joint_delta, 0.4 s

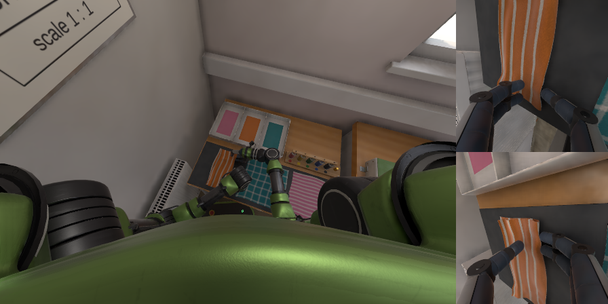R joints 4 -13 94 78 -70 85, 433 -65 29, 21 54 -82, -30 -76 -58, 24, tips 0 -21 146, 12 20 147, -12 20 147. L joints -60 -8 103 4 -92 128, 274 0 28, 21 53 -82, -31 -76 -57, 26, tips 0 23 146, 12 -20 147, -12 -20 147. Torso joints 698. Base. Head -3 66. Camera 91 -4 877, 41 -2 -91, -5 -100 0

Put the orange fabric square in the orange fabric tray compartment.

R517494512496482503502t500499500i500501500m500502500 L487508500500493514503t500501500i500498500m500499500 B500500500 E500499
